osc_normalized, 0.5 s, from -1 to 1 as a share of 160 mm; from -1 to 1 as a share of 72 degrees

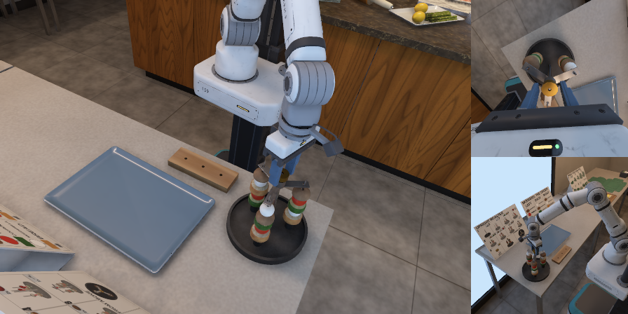R 456 389 206, 0 0 -100, 98 -21 0, 42. Base. Camera 931 534 708, -63 -35 -70, -57 82 10

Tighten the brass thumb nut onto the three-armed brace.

[0.001, 0.002, 0.001, 0.001, 0.001, 0.773, 0.23, 0.000, 0.000, 0.000]
